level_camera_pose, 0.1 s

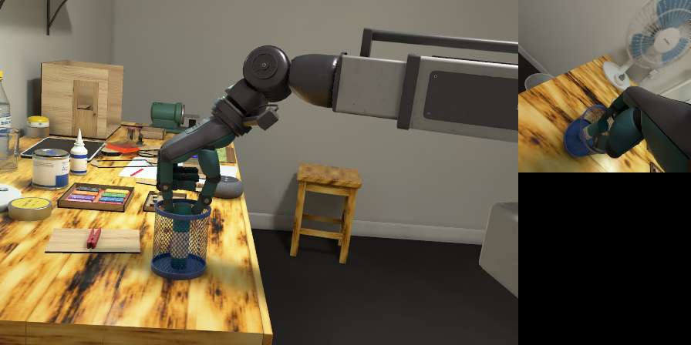R -87 235 729, 0 100 0, -98 0 -19, 9, tips 15 27 122, 15 67 123, 6 36 87, -9 31 78, -19 32 71. Camera 1082, 2 23 97, 99 -11 0
R478559432500600500402500481009t500500500i500500500m500500500r500500500l500500500

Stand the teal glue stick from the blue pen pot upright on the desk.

R478559432500600500402500481000t501514496i502485497m500498496r500499496l502499496
